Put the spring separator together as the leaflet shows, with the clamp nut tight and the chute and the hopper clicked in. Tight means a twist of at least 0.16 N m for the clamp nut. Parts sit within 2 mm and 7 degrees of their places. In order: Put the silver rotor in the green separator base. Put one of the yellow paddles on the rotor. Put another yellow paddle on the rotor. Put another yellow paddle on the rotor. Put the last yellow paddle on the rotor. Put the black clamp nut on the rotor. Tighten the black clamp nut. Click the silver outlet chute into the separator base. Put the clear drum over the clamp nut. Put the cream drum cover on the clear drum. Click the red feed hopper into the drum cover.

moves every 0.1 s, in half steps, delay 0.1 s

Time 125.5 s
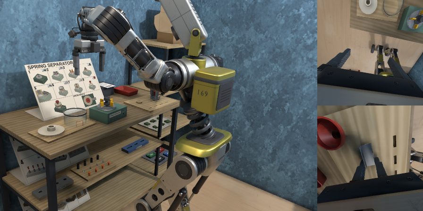C519 R502640674500600500579500438028e570570654 L435565514500600500562500578110e466514449

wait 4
R500498500
R500494500
R500486500
R500478500
R500468500
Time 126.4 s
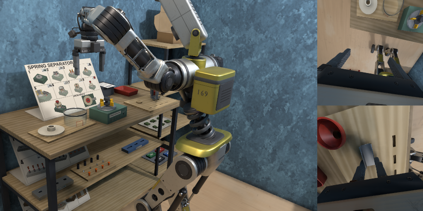C519 R502638674500600500579500438028e570570654 L435565514500600500562500578110e466514449

R498460501
R500454500
R500452500
R500462500
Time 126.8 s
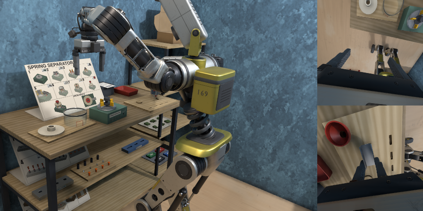C519 R502629674500600500579500438028e572566654 L435565514500600500562500578110e466514449

R500476500
R500488500
hold
hold
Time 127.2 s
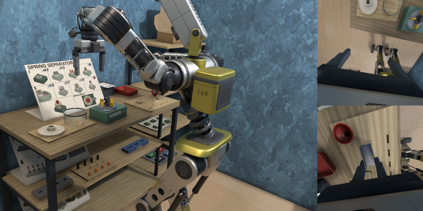C519 R502624674500600500579500438028e572565654 L435565514500600500562500578110e466514449

hold
R496490495
R490478487
R474474465
R458478444500498500500e471486499
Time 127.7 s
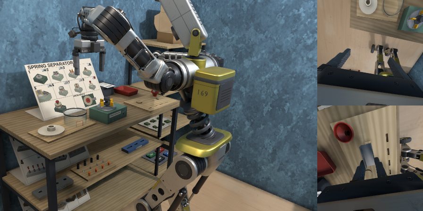C519 R501622673500600500579500438028e571564654 L435565514500600500562500578110e466514449

R447488433500496500500
R444496431500496500500
R443500429
R442500425500496500500
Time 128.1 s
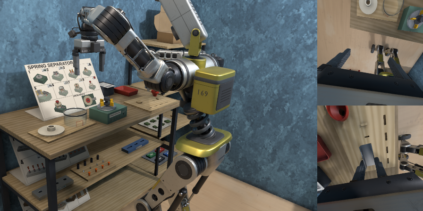C519 R491619660500600500580500440028e563562654 L435565514500600500562500578110e466514449

R441498423
R441496423500496500500
R440498421498496501500
R438500422498496501500
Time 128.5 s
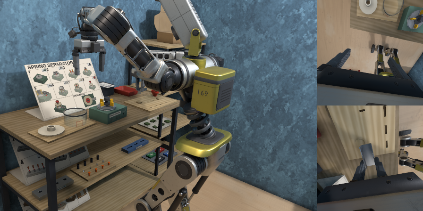C519 R478618643500600500581500442028e550563651 L435565514500600500562500578110e466514449

R438500422500496500500
R440498421501496502500
R441496423501496502500
R441496428
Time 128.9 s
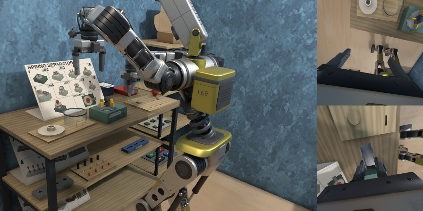C519 R465618626500600500583500444028e535563644 L435565514500600500562500578110e466514449

R446500434500496500500
R453504442
R464512457
R473518468
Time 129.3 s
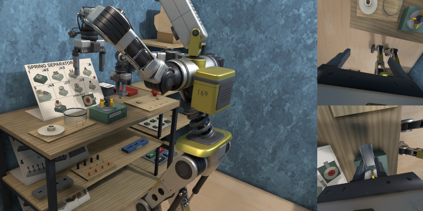C519 R452618610500600500585500447028e519564632 L435565514500600500562500578110e466514449

R482524477
R486524482
R490518487
R493512490
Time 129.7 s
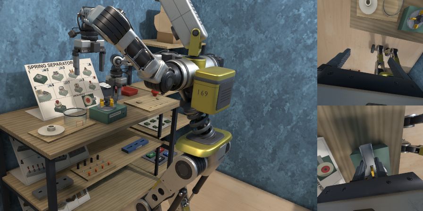C519 R448623606500600500584500447028e517565629 L435565514500600500562500578110e466514449

hold
hold
hold
R501500502
R501502502
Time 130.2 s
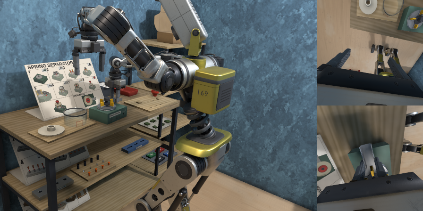C519 R447624604500600500584500447028e516566628 L435565514500600500562500578110e466514449

R503506501500498500500
R503508501
R501508502
R499510503
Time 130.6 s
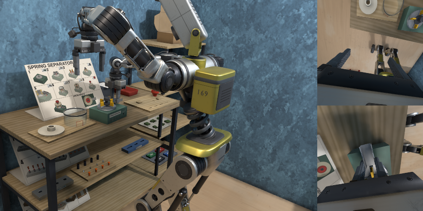C519 R448626605500600500585500447028e516567628 L435565514500600500562500578110e466514449

R500510500
hold
hold
R501506502
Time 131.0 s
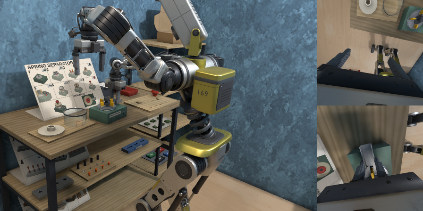C519 R448626605500600500585500447028e516567628 L435565514500600500562500578110e466514449

R503506501
R503506501
R502506499
R502508499
